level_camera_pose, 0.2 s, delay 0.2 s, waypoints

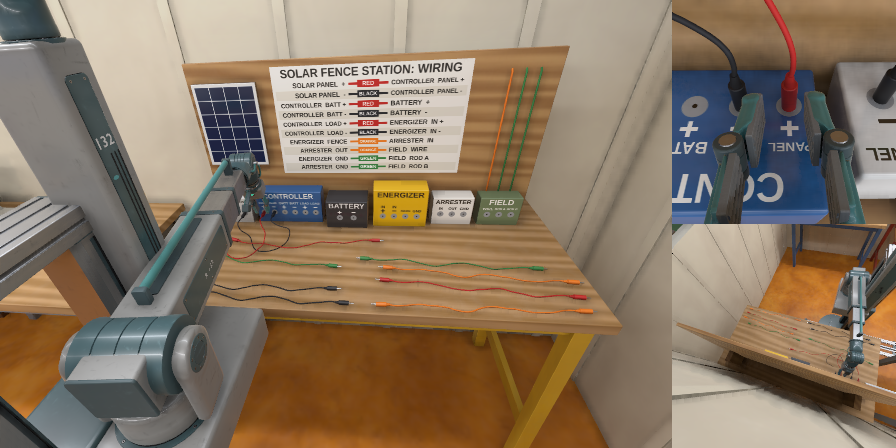R -308 594 1045, 3 93 37, -100 0 7, 28. Base. Camera 673, -3 54 84, 100 5 0
R423649511503593537400500507028 B500500500

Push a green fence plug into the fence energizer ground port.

R432643503496593537401500488028
